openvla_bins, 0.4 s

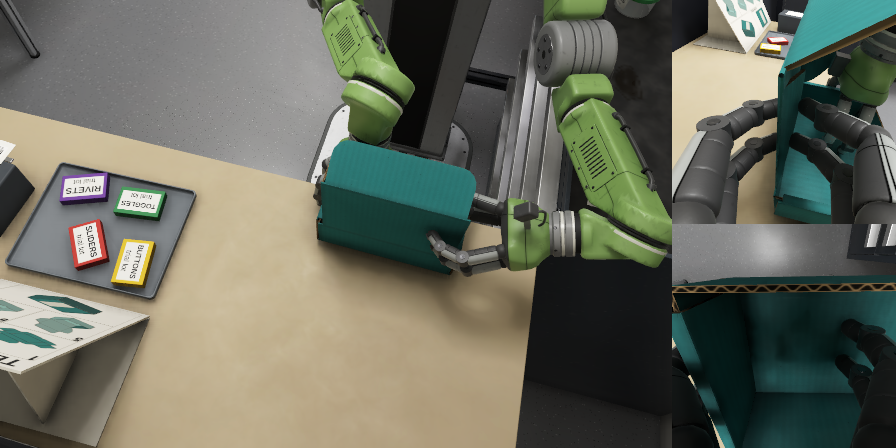R 37 -40 950, -7 52 85, 96 26 -8, 100, tips 19 -58 147, 18 58 147, -18 58 147, -18 -58 147. L 141 18 794, -94 3 35, 11 -92 38, 9, tips 19 19 144, 18 -5 143, -18 -8 144, -18 12 145. Base. Camera 841, 2 -47 -88

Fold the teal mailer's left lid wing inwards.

128 128 128 128 128 128 204 128 128 128 128 128 127 128 128 128 128 128 128 130 128 128 128 128 128 10 128 129 128 128 124 129 128 121 130 128 136 132 128 128 128
